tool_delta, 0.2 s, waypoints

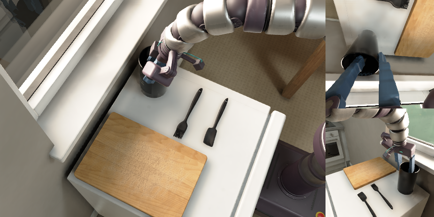R 7 898 536, -31 95 4, -15 0 -99, 55. Camera 1039, 5 90 43, 100 -5 0

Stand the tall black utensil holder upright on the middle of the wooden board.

R500500500500500501461
